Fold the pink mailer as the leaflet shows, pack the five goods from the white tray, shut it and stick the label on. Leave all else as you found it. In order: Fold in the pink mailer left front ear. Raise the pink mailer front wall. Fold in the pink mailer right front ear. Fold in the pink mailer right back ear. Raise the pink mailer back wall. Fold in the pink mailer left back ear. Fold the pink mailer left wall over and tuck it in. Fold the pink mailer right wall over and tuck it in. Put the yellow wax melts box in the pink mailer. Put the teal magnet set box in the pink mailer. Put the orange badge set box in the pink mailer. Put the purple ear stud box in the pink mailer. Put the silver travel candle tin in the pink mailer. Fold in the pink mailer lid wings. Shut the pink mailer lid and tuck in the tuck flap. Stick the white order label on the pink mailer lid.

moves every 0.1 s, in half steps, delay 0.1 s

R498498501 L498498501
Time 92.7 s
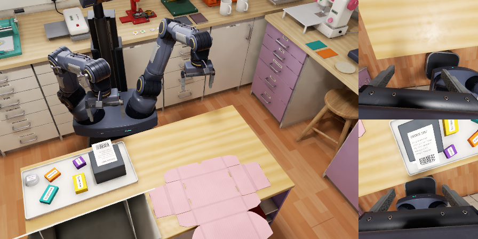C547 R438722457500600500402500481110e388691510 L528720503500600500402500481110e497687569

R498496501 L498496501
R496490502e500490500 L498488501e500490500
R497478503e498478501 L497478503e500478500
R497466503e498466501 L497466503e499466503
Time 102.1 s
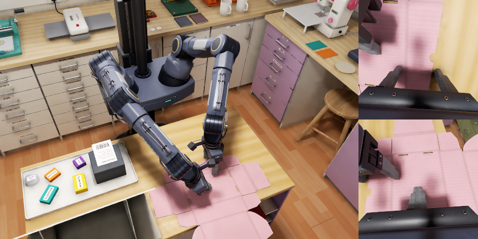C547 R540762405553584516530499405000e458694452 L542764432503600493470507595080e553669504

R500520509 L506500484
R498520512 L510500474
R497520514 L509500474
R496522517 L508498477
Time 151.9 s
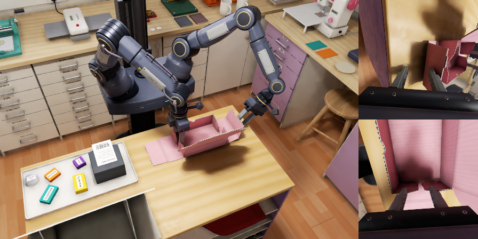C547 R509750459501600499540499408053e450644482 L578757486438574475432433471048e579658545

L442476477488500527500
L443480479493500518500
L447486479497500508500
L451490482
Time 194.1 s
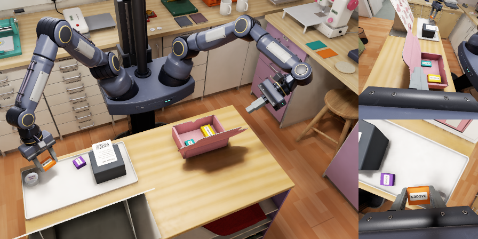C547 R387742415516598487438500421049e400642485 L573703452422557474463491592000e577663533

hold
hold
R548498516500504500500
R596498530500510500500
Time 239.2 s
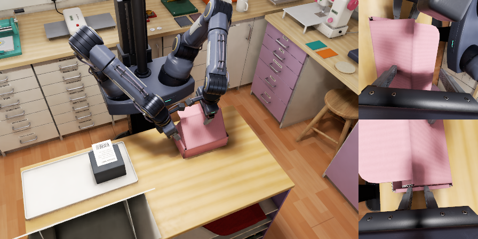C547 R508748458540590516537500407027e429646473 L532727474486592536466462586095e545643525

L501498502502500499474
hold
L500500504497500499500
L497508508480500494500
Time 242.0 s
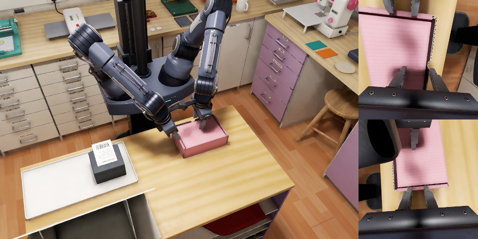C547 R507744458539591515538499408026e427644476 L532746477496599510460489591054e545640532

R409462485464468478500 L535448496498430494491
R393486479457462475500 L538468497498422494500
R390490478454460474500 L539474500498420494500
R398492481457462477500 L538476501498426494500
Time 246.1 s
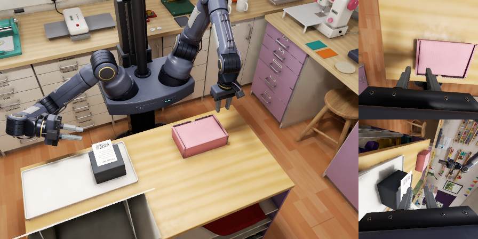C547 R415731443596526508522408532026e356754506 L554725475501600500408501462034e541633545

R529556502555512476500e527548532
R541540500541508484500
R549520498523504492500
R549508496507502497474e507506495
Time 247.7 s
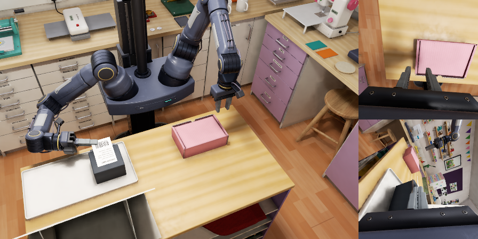C547 R428739440599511508513406469000e355755509 L554725475501600500408501462034e541633545

R507446486530500513500
R508438483524500509500
R507430486510500502500e496458465
R506428489496500500500e501472471
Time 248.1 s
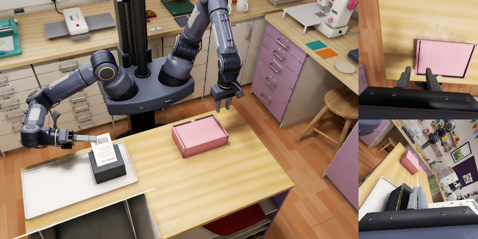C547 R430728437598518511521417449000e351742501 L554725475501600500408501462034e541633545

R504450494492500497500e501484482
R502480499
hold
hold
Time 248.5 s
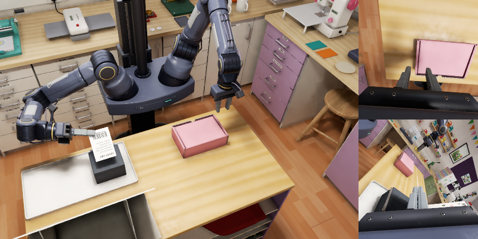C547 R431719435598518511521415451000e351738497 L554725475501600500408501462034e541633545

R502498504
hold
hold
hold
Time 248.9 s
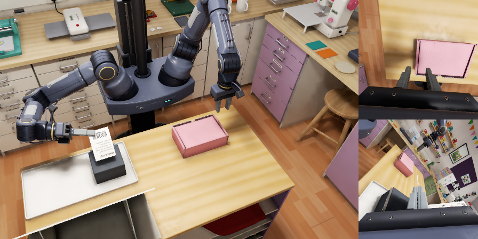C547 R431718435598517511520415451000e351738497 L554725475501600500408501462034e541633545

R500500504
hold
hold
R501498502
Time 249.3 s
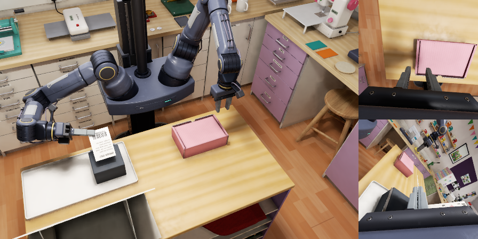C547 R430719435598517511520415451000e351738498 L554725475501600500408501462034e541633545

R526496515
R569494538495500498500
R603494558492502497500
R613494564490502498500
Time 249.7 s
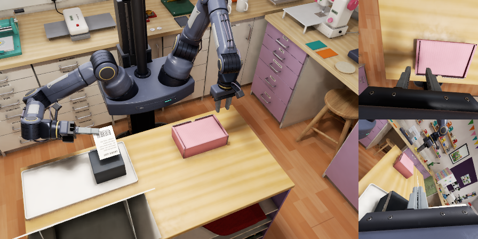C547 R437718438598517511520415452000e351739498 L554725475501600500408501462034e541633545

R616494565492500497500e512520488
R612494562491500495500
R615494564491500495500
R616494565492502497500
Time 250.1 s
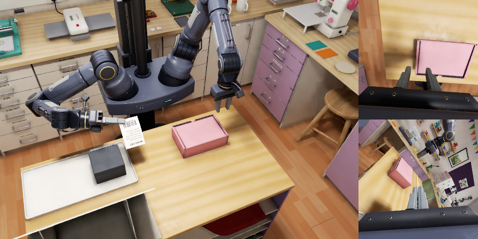C547 R460718451598515509518411457000e353742496 L554725475501600500408501462034e541633545

R617494565490502498500
R618498560489502496500
R614506553489500496500
R615514544489500496500
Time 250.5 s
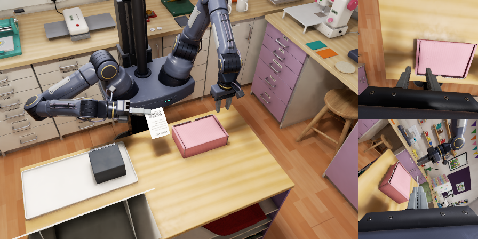C547 R484717463599514507515409463000e357736484 L554725475501600500408501462034e541633545

R603520532489502496500
R591526524489500496500
R582530519491498495500e596334419
R586534513489500494500e629338425
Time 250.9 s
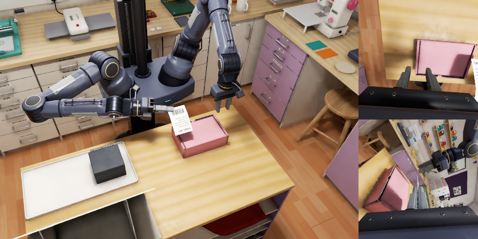C547 R505721470599511507513406469000e369715464 L554725475501600500408501462034e541633545

R590536507487502495500
R561528500490504498500
R524512500
hold
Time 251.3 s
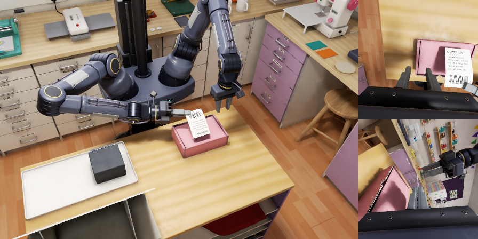C547 R522728471600508506509403476000e393693452 L555725475501600500408501462034e541633545

R498498501
hold
hold
R500498500
hold
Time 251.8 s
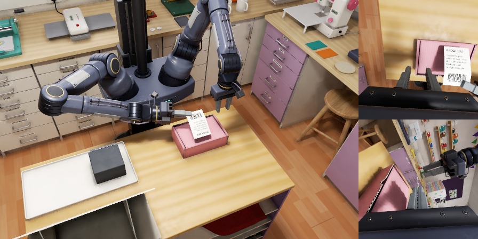C547 R522728471600508506509403476000e394693451 L554725475501600500408501462034e541633545

hold
hold
R496520500
R491540500501498502500
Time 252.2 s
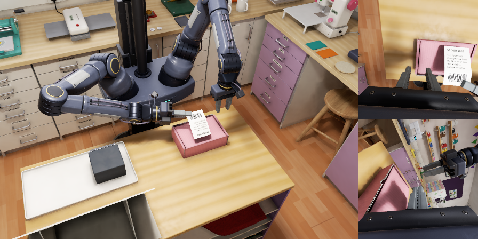C547 R522728471600508506509403476000e394693451 L555725475501600500408501462034e541633545

R491546500
R495536504
R499530507503500503500
R497528508509500505500 L496502500
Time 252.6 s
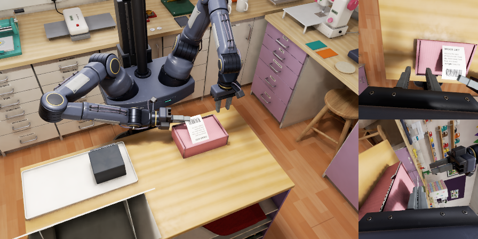C547 R521736471599509507510404476000e393701451 L554725475501600500408501462034e541633545

R497526508517500508500 L470514487
R497524508521500508500 L442528471
R496522506522500510500 L427538462
R498520505522500510500 L424540461498498501500
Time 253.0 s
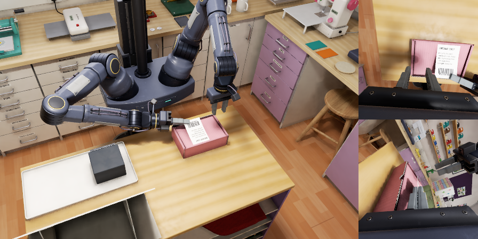C547 R520742472599512508514407466000e393704450 L549728472501600500408501462034e539634542

R500510504 L418546462
R500502504505500502500 L420552467
L443564479
L469570489
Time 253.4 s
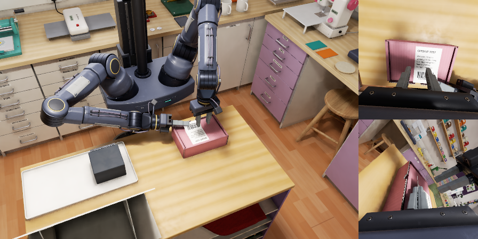C547 R520745472598516509518412456000e392706450 L533737464501600500408501461034e533637531

L490556498
L499536503
L502518504
hold
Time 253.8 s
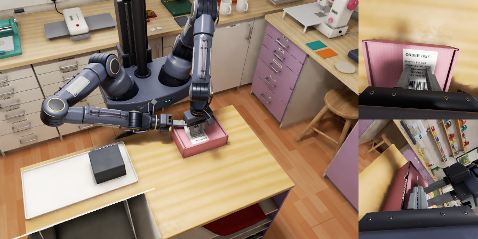C547 R520745472598516509519412456000e392706450 L528748462501600499408500461034e531640524

hold
R501498502500500500514
R501498502500500500510
hold
hold
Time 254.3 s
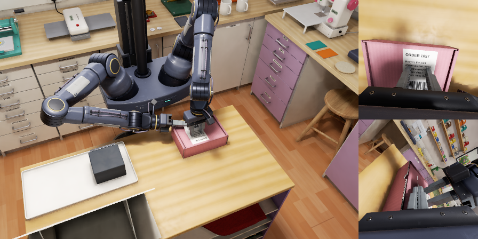C547 R520745472598516509518412456003e392706450 L528748462500600499408500461034e532640524

hold
hold
R500500504
R497494512
R493490518
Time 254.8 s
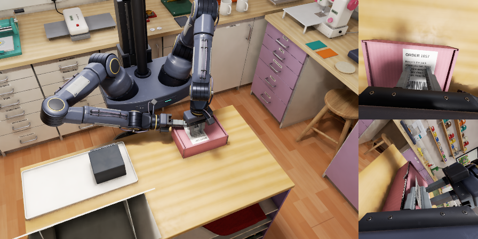C547 R520745472598516509518412456010e392706450 L528748462500600499408500461034e532641524

R494486520
R489484516497500499500
R466474497489500496500e445512524
R442466477483498492508e389564550
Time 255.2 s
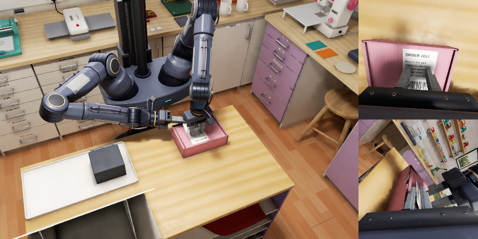C547 R518742476598516509518412457010e393700450 L528748462500600499408500461034e532641524

R438468468483500492500e398556555
R452476471487502495500e439492540
R464478483489500496500e475434524
R465480485491498495500
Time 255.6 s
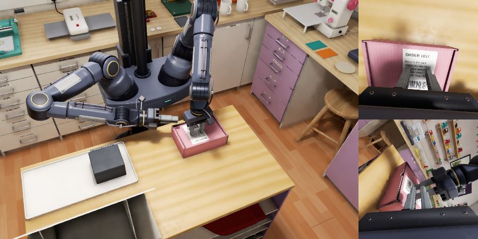C547 R507736470599512507514407467010e375706460 L528748462500600499408500461034e532641524

R457476482494500496520 L500506509
R438466472 L495490519
R422460471497500499528 L488482538
R416456471 L480486554
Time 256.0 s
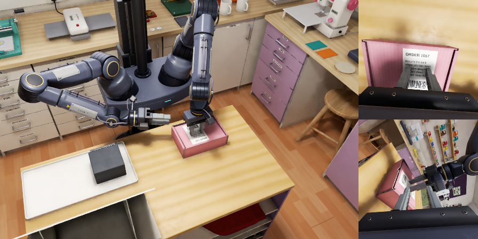C547 R498731465599510506512405471038e372686467 L528748463500600499408500461034e531640525

R433464477500498500500 L481504552
R463480485 L489520531
L500516504
L508492488
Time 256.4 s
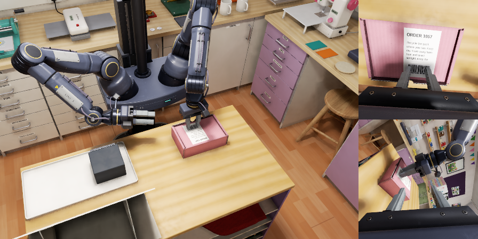C547 R484725461599511507513405471060e371667479 L524748472501600499408500461034e531637530

L515476469
L523482448
L529496435
L530504433
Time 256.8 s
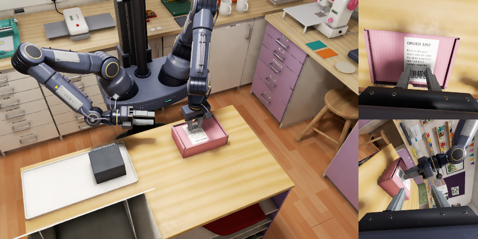C547 R484725461599510507512405471060e371668479 L527746466501600499408500461034e531638527

L523510447
L514520472
L507508495
L508464508
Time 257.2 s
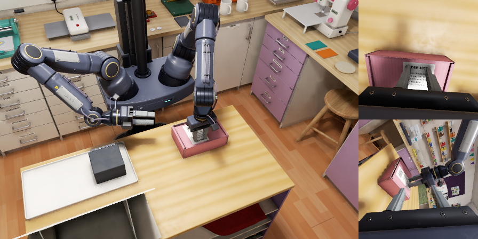C547 R484725460599510507512405471060e371668479 L532748454501600500408500461034e532644519

L519432524500500500509
L538420547
L554428568500500500517
L561436576
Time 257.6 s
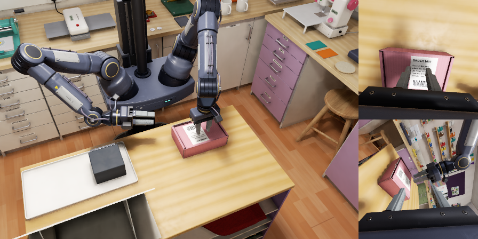C547 R484725460599510507512405471060e371668479 L536738459501600500408500461040e535639527

L562436578500500500509
L563436580
L550448565
L526474535
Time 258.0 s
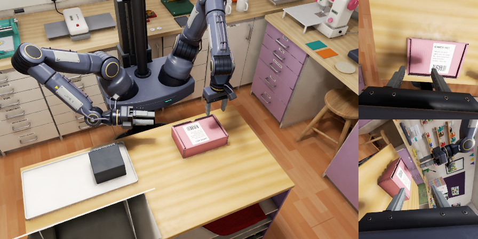C547 R484725460599510507512405471060e371668479 L548724475501600499408500461060e540632546

L508492509
hold
hold
hold
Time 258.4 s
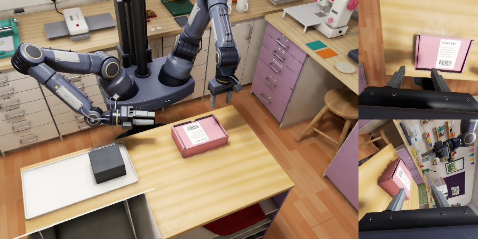C547 R484725460599510507512405471060e371668479 L552721479500600499408500461060e541632551

hold
hold
hold
hold
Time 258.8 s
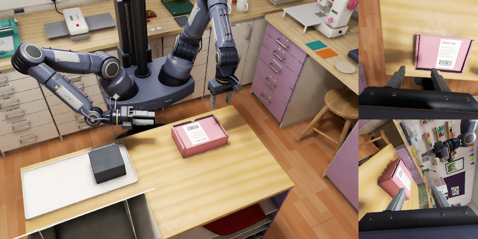C547 R484725460599510507512405471060e371668479 L552721479501600500408500461060e541632551

hold
hold
hold
hold
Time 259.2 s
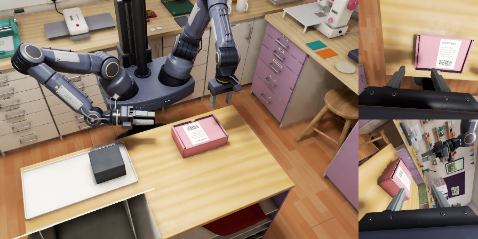C547 R484725460599510507512405471060e371668479 L552721479501600500408500461060e541632551

done
